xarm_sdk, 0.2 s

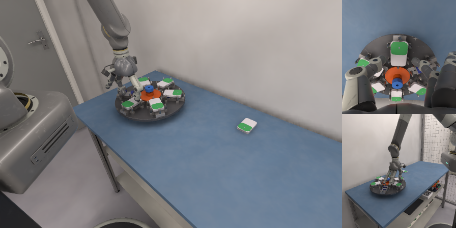R 525 -52 130, 0 0 -100, 50 86 0, 69, tips 0 -47 176, 30 123 159, 0 45 178, -30 124 158. Base. Camera -147 -376 556, 78 16 -61, 17 -98 -5
arm.set_servo_cartesian([525.3, -52.0, 129.8, 179.8, -0.1, 149.9])
arm.set_gripper_position(386)
arm.move_thumb(0.0, -47.4, 175.8)
arm.move_index(30.3, 123.0, 158.6)
arm.move_middle(0.0, 45.1, 178.0)
arm.move_ring(-30.3, 123.7, 157.9)
base.move(0.0, 0.0, 0.0)

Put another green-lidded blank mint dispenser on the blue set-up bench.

arm.set_servo_cartesian([525.8, -51.9, 123.7, 179.8, -0.1, 149.9])
arm.set_gripper_position(342)
arm.move_thumb(0.0, -42.9, 175.8)
arm.move_index(30.3, 125.4, 156.2)
arm.move_middle(0.0, 40.6, 178.0)
arm.move_ring(-30.3, 124.5, 157.1)
